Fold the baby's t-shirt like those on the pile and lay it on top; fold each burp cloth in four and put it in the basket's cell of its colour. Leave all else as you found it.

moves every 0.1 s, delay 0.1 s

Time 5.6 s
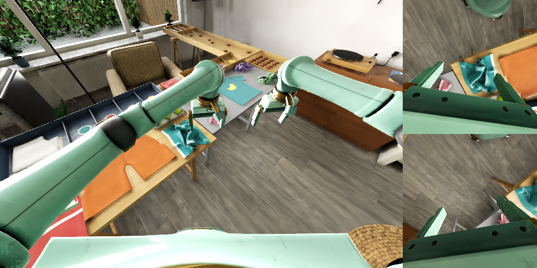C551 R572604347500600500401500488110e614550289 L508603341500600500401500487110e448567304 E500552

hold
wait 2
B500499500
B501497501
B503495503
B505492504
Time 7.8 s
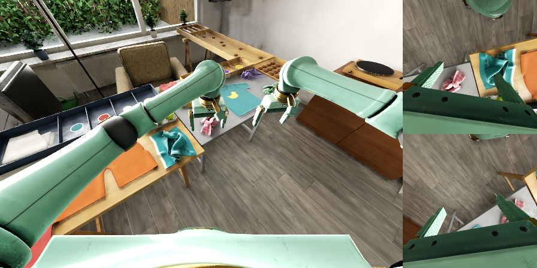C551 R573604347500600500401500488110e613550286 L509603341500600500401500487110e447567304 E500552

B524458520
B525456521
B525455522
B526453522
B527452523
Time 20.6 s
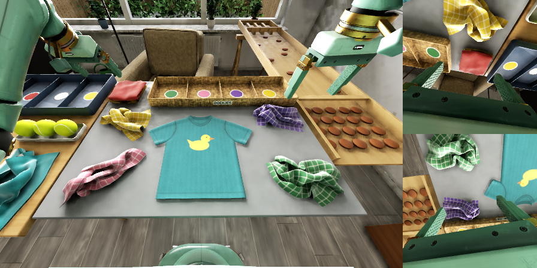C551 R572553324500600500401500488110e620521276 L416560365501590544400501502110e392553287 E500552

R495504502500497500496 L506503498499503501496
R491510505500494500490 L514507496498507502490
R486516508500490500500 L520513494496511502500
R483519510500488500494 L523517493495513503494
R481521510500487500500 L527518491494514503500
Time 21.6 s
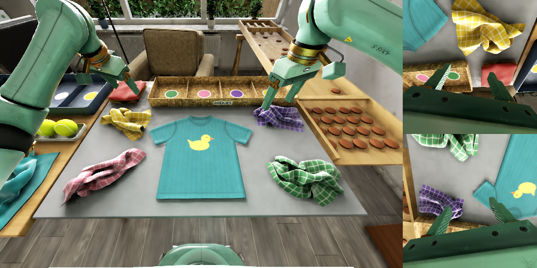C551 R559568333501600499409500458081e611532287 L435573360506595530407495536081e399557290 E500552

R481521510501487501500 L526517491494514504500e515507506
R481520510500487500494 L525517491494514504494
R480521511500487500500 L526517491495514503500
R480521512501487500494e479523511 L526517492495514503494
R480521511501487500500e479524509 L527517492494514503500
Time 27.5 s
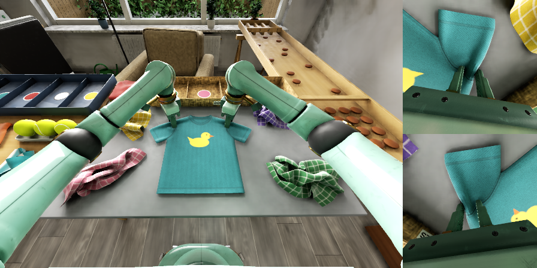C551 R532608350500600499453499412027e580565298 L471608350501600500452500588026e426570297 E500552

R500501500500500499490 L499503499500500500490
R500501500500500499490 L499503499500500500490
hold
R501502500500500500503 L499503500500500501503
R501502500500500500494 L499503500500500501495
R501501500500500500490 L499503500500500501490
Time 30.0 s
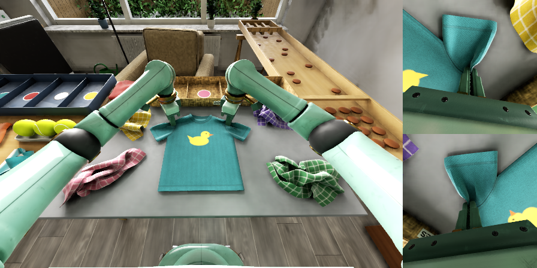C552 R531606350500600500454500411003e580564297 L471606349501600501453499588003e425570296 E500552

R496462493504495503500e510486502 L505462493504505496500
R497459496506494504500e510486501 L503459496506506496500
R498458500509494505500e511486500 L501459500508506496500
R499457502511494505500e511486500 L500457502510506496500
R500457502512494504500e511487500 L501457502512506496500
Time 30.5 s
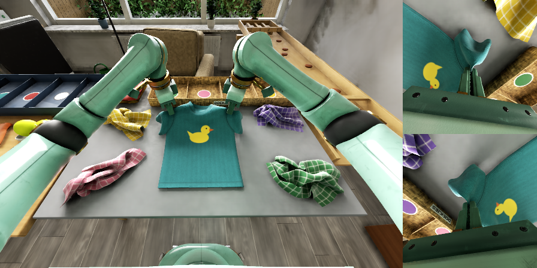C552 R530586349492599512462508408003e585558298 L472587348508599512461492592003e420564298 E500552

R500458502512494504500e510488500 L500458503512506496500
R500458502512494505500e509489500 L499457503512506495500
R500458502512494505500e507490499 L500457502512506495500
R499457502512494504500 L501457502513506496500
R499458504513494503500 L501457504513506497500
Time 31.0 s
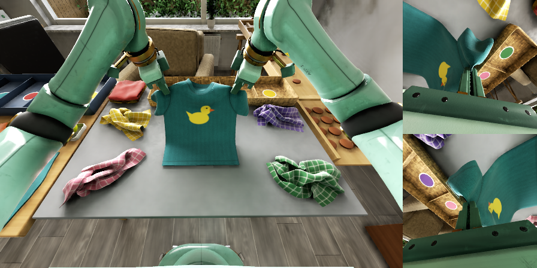C552 R530564350482593532471526408003e590551298 L472564349519593531470475592003e415557299 E500552

R499459507514494502500 L500458507514506498500
R499460513514495500500 L500459513514505500500
R499462519513496499500e488492506 L500461519514504501500e508485506
R500463525513497499500 L500464525513503502500e513488507
R500467527513497499500 L500468526512503502500
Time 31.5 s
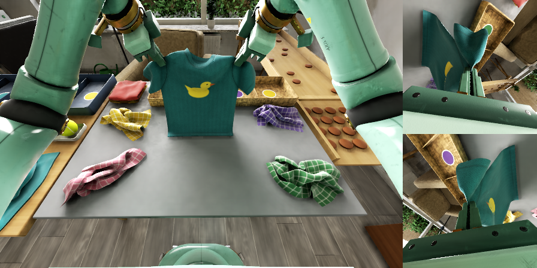C551 R529543357477583550479546414003e589545299 L472543356524583551478454586003e416550301 E500552

R500474523511498499500 L500475522510502501500
R500482516508499499500 L500482515508501501500
R500491508504499499500 L500491508
L500496503502500500500
L500499500
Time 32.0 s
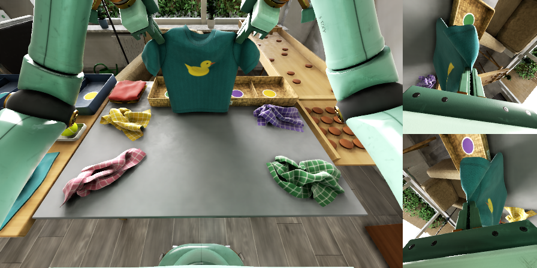C552 R529533365477577560483557420003e583543302 L472534364524577560481443580003e422546303 E500552

hold
hold
hold
hold
R499500499
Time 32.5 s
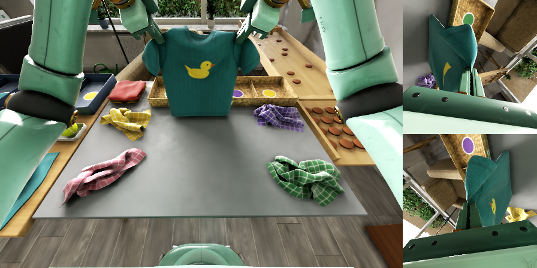C552 R529533365477577560483557420003e583543302 L472534364524576560481443580003e422546303 E500552

hold
hold
hold
hold
hold
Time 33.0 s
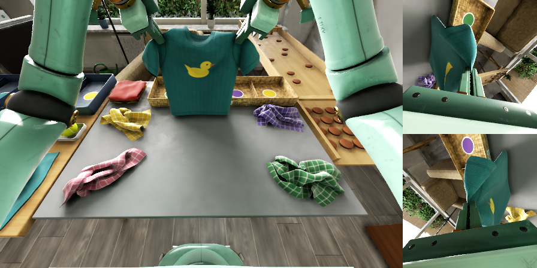C552 R529534365477577560483557420003e583543302 L472534364524576560481443580003e422546303 E500552

hold
hold
hold
hold
hold
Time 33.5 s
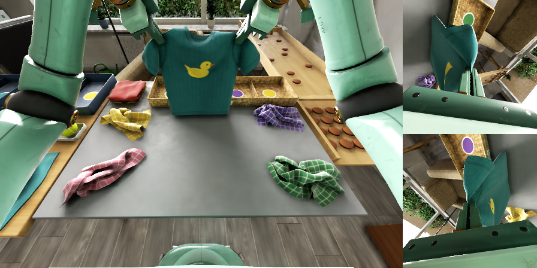C552 R529534365477577560483557420003e583543302 L472534364524576560481443580003e422546303 E500552

hold
hold
hold
hold
hold
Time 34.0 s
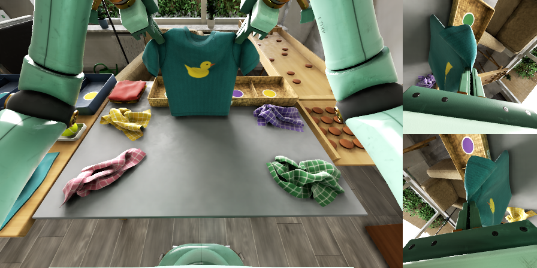C552 R529534365477577560483557420003e583543302 L472534364524576560481443580003e422546303 E500552

hold
hold
hold
hold
hold
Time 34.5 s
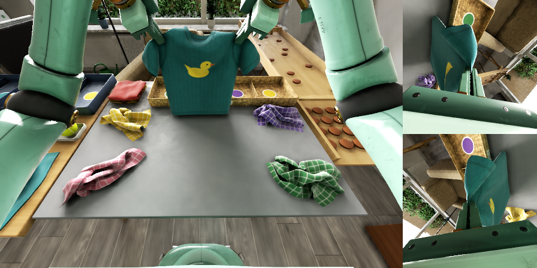C552 R529534365477577560483557420003e583543302 L472534364524576560481443580003e422546303 E500552

hold
hold
hold
hold
R500495503501500500500 L500496504501500500500
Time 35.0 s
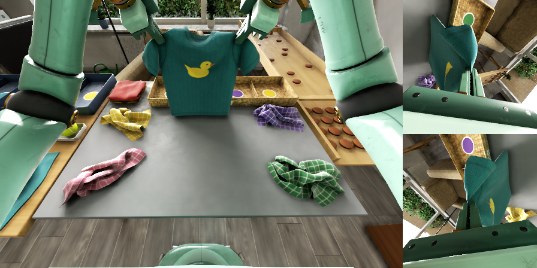C552 R529534365477577560483557420003e583543302 L472534364524576560481443580003e422546303 E500552

R500492508502501500500 L500492509502500500500
R500490511503501500500 L500490511503500500500
R500491510 L500491509
R500498500 L500498500
R500507489499500500500 L501507489499500500500
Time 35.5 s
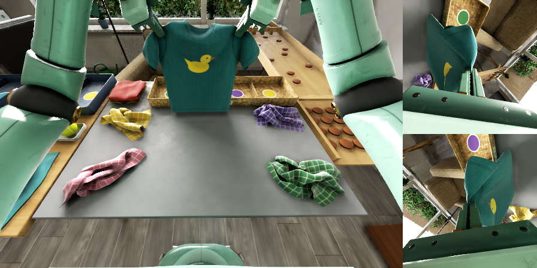C552 R529530370477575562482559422003e580541302 L472531369524575562481441578003e425545303 E500552

R501516479497499500500 L500515480497500500500e491512496
R500520474496498500500 L499520475496501500500
R500522472495498499500 L500522472495503501500
R500523472494497498500 L500523472494503502500
R501523473493496497500e513508495 L501524472493504503500
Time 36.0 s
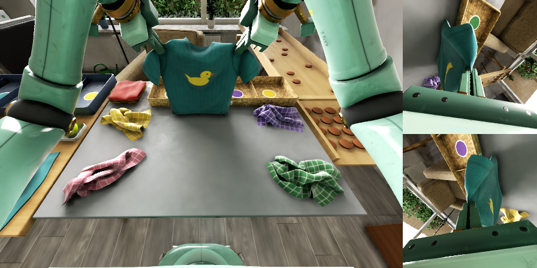C551 R529540358477578558484555418003e587546300 L472540358525578558483445582003e419550301 E500552

R501523473493496497500e512508495 L501524473493504503500
R500524473494496497500e512507494 L500524473493505503500
R500524472494495497500e512506493 L499524473493505503500
R500524472493495497500e511506493 L500525473493504503500
R500524474493496497500 L500525473494504503500
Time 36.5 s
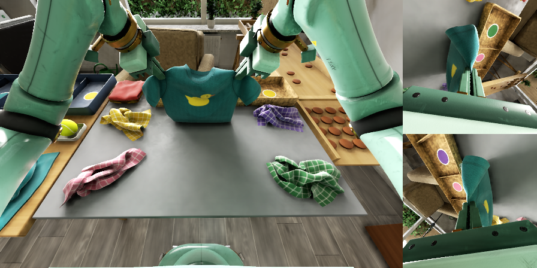C551 R529552345477585547493547412003e594550297 L472552344524585547491454588003e411554298 E500552

R500524475494496497500 L500524473494504503500
R501524474494496497500 L500524473493504503500
R501525473493495497500 L500524474493505503500e492508494
R500524474493495497500 L500525474494505503500e493510494
R500524474494496497500 L500525474494504503500e493509493
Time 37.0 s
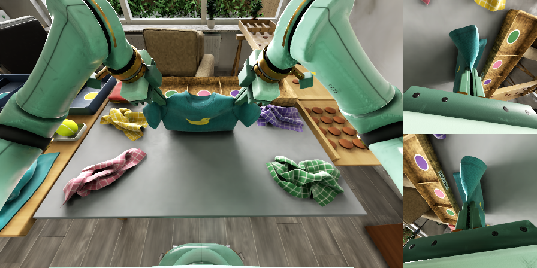C551 R529565332478591536502537407003e599553293 L472565331523591536500463593003e405557294 E500552

R500524474494496497500 L500524474494504503500e493508493
R500524474494494496500 L500523473494505503500e495509493
R500525474494493496500 L500524474494507504500e496509494
R500524475494493496500 L499525475494507504500e496510493
R500524474494494496500 L500525475494507504500e497511494
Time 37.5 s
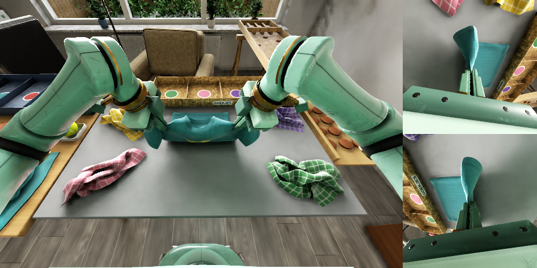C552 R529578318481595525513527405003e602558290 L472578317520595525511473596003e402563290 E500552

R500524475495493496500 L500525474494507504500e498511494
R500524475495493496500 L500524475494507504500e499511494
R500524475494493496500 L500524474494507504500e500511493
R500524474494493495500 L501524474495507504500e501511494
R500524474494493496500 L500524475495507504500e501512493
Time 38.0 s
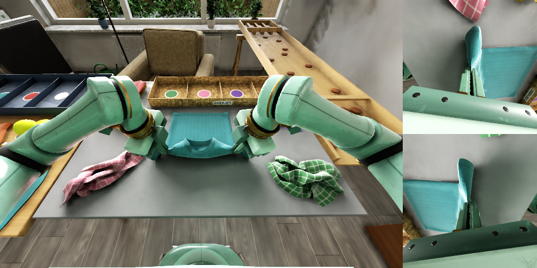C551 R529591306486598513526517405003e603564287 L472591304515598513524484596003e400569287 E500552

R501523474495493496500 L499524474494507504500e501513493
R501523473494493496500 L499523473494507504500e501513492
R501522473494492496500 L500521474495508504500
R501517479496493497500 L500517479496507503500
R501511485497495498500 L500512484497505502500
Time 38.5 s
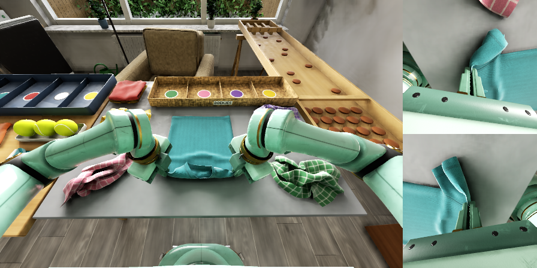C551 R529603292492600502539505408003e602571284 L472603292509600502538494592003e401576283 E500552

R500505492 L500505492498502501500
R500502497499499500500 L500501497
R500500499
hold
hold
hold
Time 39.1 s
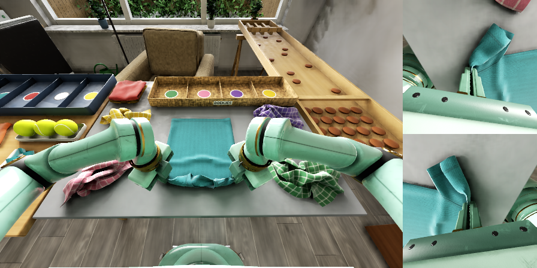C551 R529606289493600500542503409003e602573283 L472606289508600500540497592003e401577282 E500552

hold
R501500496500500498500 L499500496500500502500
R503501492500500497500 L498501492500500503500
R503501490 L498501491
R502500491500500499517e500502499 L498500491499501501517
R502500493 L497500493
R502500494499500500514 L497500494500500500514
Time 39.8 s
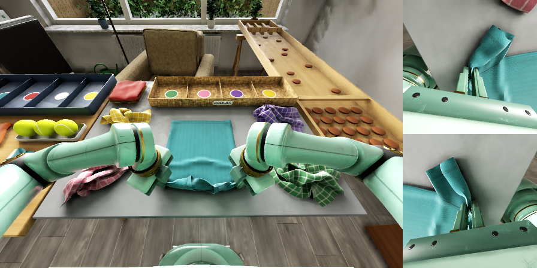C551 R530606286495600500542502409020e602572284 L471606286505600500540498591020e401576283 E500552

R503499495 L498499494
R503498495500500500506 L498498494500500500506
R503497495 L498497495
R502495495 L498495496
R502487498500502499500 L497487498500498501500
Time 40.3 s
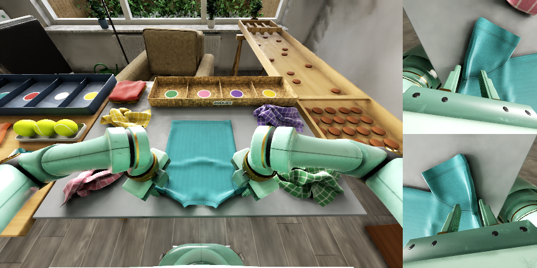C551 R531606284495600500541502409040e603572283 L470606283505600500541498591040e399575282 E500552

R503479501500505497500 L496479501500495502500
R505471504499508496500 L494471504500492503500e500466518
R507467505499511496500 L493467506499489504500e499462517
R509471507500514498500 L492470507499486503500
R509477507500515499500 L492477507500484501500
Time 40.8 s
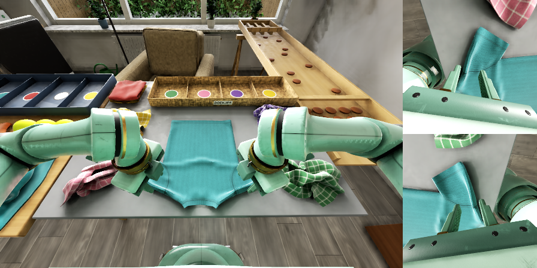C552 R534594284500600500532500405040e603557290 L467594284501600500530500595040e399561289 E500552

R509482507500516500500 L491482507500484500500
R509483509500516500500 L490483508500484500500
R510484509500516500500e511485495 L490484508500484500500
R512485509500516500500e511487493 L489485509500484500500
R512487510500516500500 L488487509500484500500
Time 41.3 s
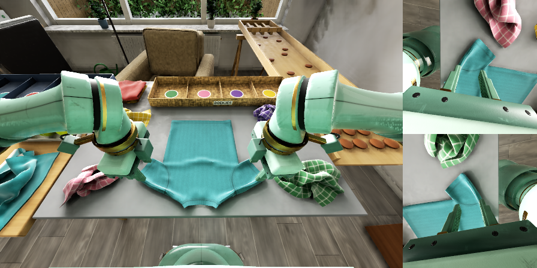C551 R539584289500600500503500400040e609546288 L463584288500600500502500600040e393549289 E500552

R512488510500516500500 L487488509500484500500
R513489510500516500500 L486489510500484500500
R514491511500516500500 L486490511500484500500
R515493512500516499500 L485492512500484500500
R516494512500516499500 L484493513500484501500e491496491
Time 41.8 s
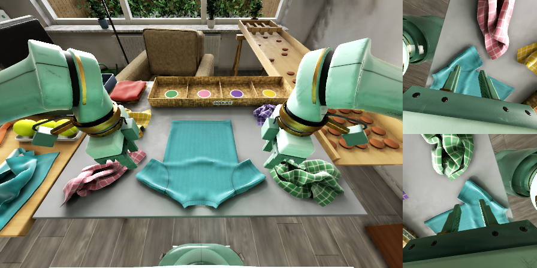C551 R545578294500600500474500403040e615539284 L456578293501600500473500596040e387542284 E500552

R517494513500515500500 L483495513500484501500e490498490
R517495513500515500500 L483496513500485500500
R514497511500512500500 L486498510500488500500
R510499507501509499500 L490499507500492500500
L495500504500495500500
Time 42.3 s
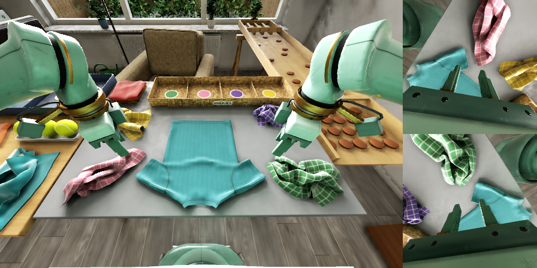C551 R554576301500600499450499414040e620537278 L448576300501600500448501586040e382540279 E500552

R502500501 L498500501
R500499500500500500500
hold
R499500499500501500500 L501500500
R493500498500504500500 L503502506501497500500
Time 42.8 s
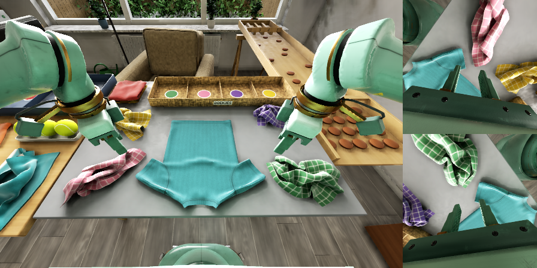C551 R555576302501600500446500416040e621536277 L447576301501600500445501583040e381540278 E500552

R486500497500508500500 L507505513501492500503
R478499497500512500500 L510509521501488500500
R472500496500515500500e480496520 L513512527502485499495
R469501496500516500500 L514513529502483499500
R468502496500517501500 L514513529502482499500
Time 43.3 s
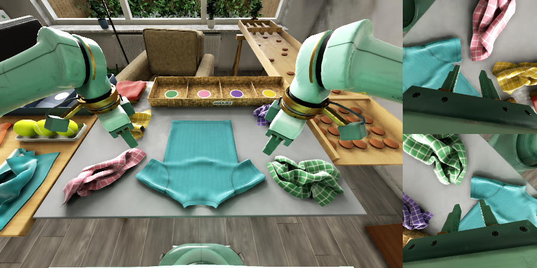C551 R547576300501600500433500426040e615534284 L451580309501600501432500574041e385542283 E500552

R468501496500517501500 L515513528502483499500
R466501496500517501500 L515513528503483499500
R465502497500516500500 L514513529503483499500e518512513
R465503497501517500500 L514513530503482499500
R465503496501517501500 L514513529502483499503
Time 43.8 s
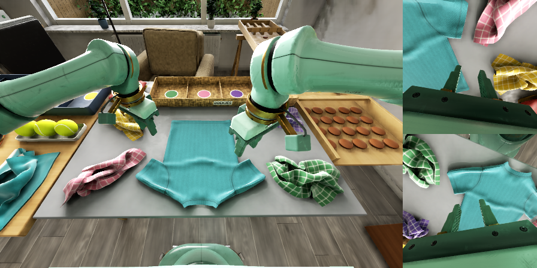C551 R530577299501600499414500449040e600530294 L459587324501600504413499549038e395546290 E500552

R464503496500517501500e467495514 L515513529502483499497
R463503496500517501500e464497513 L515513529503483499500
R463504497500516501500 L514513530503483498500
R463503497501516501500 L514512530503483498500
R463504497501517501500 L514512528503483499500
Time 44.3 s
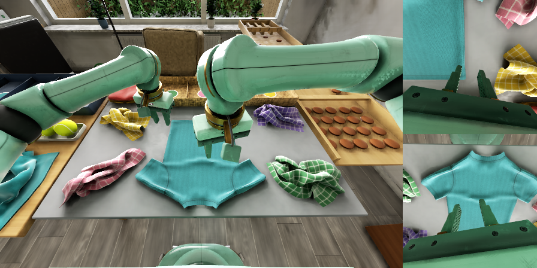C552 R511579296501600499402501478040e582526301 L466594340501600507402499520035e406550296 E500552

R462505497500517501500 L511510522502486499500
R462505498500517501500e462498503 L507506515502491499500
R461506497500516501500e461500501 L503502508501495499500
R460509496500516501500e462503500 L501500502501498500500
R459513497501517501500e459504498
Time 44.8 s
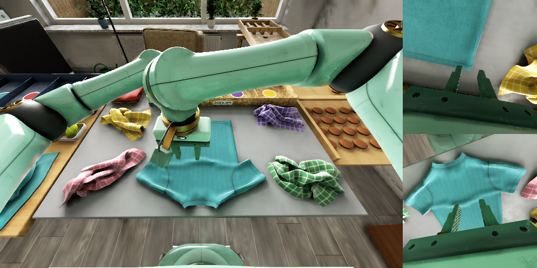C552 R491582295501600499400501509040e562523304 L471598350500600510400500499035e415552300 E500552

R458516498501517501500e458507496
R457517499500517501500
R457517499500516501500
R457518499501516501500
R459518499501515501500
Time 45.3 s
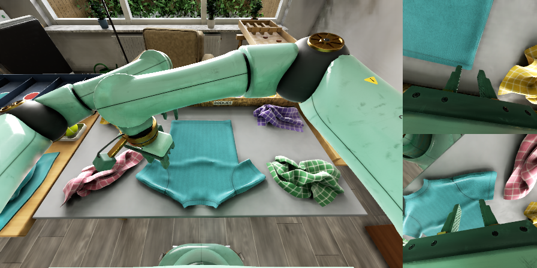C551 R469591295501600499408501538040e539526301 L471598350500599510400500498035e415552300 E500552

R467515499500512501500
R477510499500509501500
R488505500
R496501500
hold
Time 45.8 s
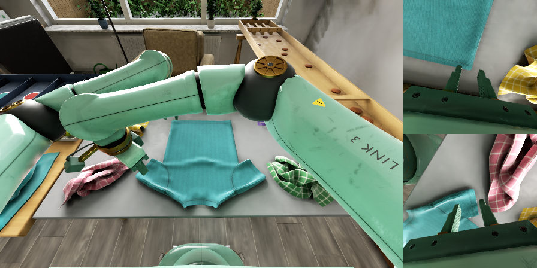C551 R454597294501600499417501555040e525530295 L471598350500599510400500498035e415552300 E500552

hold
hold
hold
R500504499 L500503499
R500508499 L501507499
R500513499 L501511499
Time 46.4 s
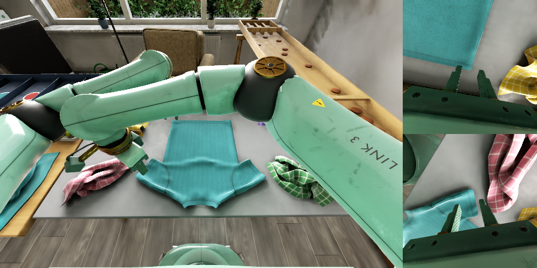C551 R454598294500600499417500555040e525531296 L471599350500599510400500498035e415552300 E500552

R500516499 L501514499
R500518499 L500515498
R500517499 L500514498
R501513499e500512500 L500512499
R501509499501500500493e501510500 L501508499500500500493
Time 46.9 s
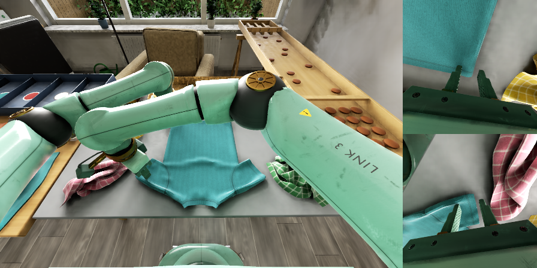C552 R454606294500600499417501555040e524536295 L471606350500599510400500498035e415556299 E500552

R501504498 L502503500
R502502498500500500490 L503503500500500500495
R503502498500500500490 L503503499
R504503498500500500495 L503503499500500500491
R504503498 L504503499
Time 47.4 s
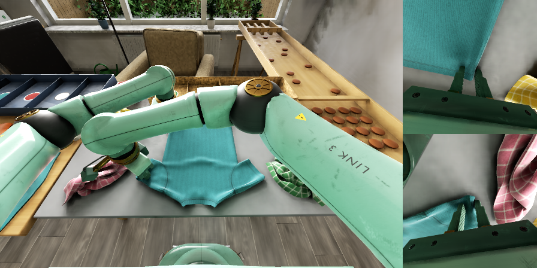C551 R454608294500600500417500555023e525538296 L472608350500599510400501498023e416558299 E500552

R504503498500500500493 L504503499500500501497
R504503498 L504503499
R504502498500500500497 L504503499500500500496
R504502498 L504503499
R504503498500500500495 L503503500
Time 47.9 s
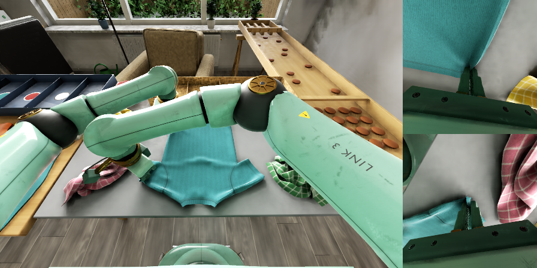C551 R456608293500600500417500555006e526538297 L474608350500599511400500498004e417557300 E500552

R504503498 L504503500499500500495
R504503498 L504503500
hold
L502503499
hold
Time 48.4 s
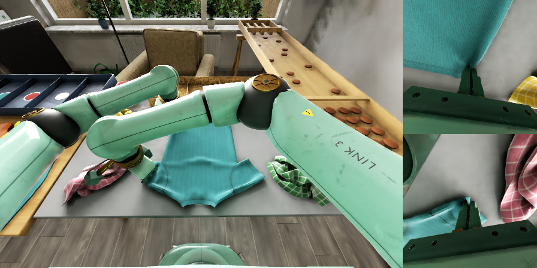C551 R457608292500600500417500555003e527537298 L475608350500599510400500498002e419557300 E500552

hold
hold
R503493499500497501500 L501498500500500501500
R506484499500493503500 L502493500500500503500
R508479500500491504500 L503490500500500504500
R509479500500491503500 L503489500500500504500
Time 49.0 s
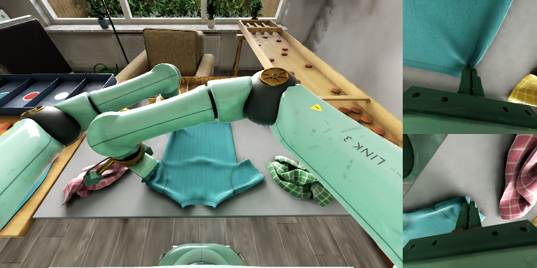C552 R459604291497600500413497550003e530536298 L476606350497599510400498498002e419556300 E500552

R510481500500491503500 L503490500500500504500
R511482499500491503500 L503491500500501504500
R514482499501490504500 L504491500500500504500
R516483500502488504500 L504492500500500504500
R519484500502486505500 L506493499500500504500
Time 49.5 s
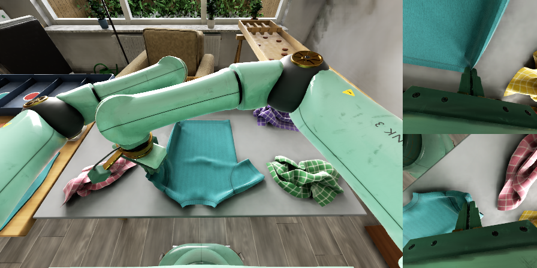C551 R465595291490600500407491534003e540531302 L477601350491599510400491498002e423552302 E500552

R521484500502486505500 L507493499500500504500
R523485500502487504500 L507494499500500504500
R524487500502486504500 L507495499500500504500
R524490499501486504500e532508503 L507496500500500504500
R524494499501486504500 L508496500500500505500
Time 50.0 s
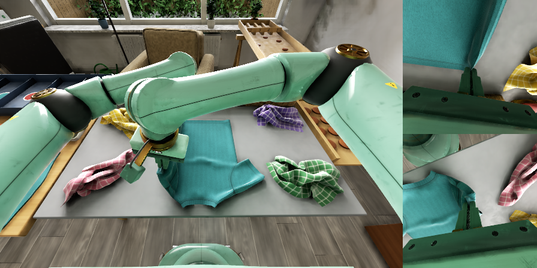C551 R477587292481598501402481509003e556530304 L481599350484598510401484499002e429548304 E500552

R523498499502487505500 L508498499500500506500
R522501499503488506500 L507499499501500506500
R522504499504489506500 L507500500500500506500
R522507500504489506500 L507501500500500506500
R522509499504489505500 L507502500500500506500
